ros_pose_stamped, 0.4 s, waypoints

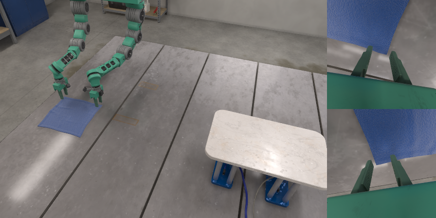R 573 -146 27, 5 0 -100, 100 0 5, 46. L 577 140 28, 5 0 -100, -100 0 -5, 46. Base. Camera 1732 938 1224, -71 -19 -68, -27 96 2
right_pose: {position: {x: 0.5730, y: -0.1462, z: 0.0272}, orientation: {x: 0.707, y: 0.706, z: 0.018, w: 0.017}}
right_gripper: {position: 0.0461}
left_pose: {position: {x: 0.5770, y: 0.1403, z: 0.0278}, orientation: {x: -0.705, y: 0.709, z: -0.018, w: 0.017}}
left_gripper: {position: 0.0457}
base: {forward: 0.0000, left: 0.0000, turn_left: 0.000}

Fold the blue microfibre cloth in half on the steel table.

right_pose: {position: {x: 0.5703, y: -0.1462, z: 0.0037}, orientation: {x: 0.708, y: 0.705, z: 0.020, w: 0.018}}
right_gripper: {position: 0.0341}
left_pose: {position: {x: 0.5745, y: 0.1382, z: 0.0040}, orientation: {x: -0.705, y: 0.708, z: -0.018, w: 0.017}}
left_gripper: {position: 0.0347}
base: {forward: -0.0003, left: -0.0003, turn_left: 0.000}
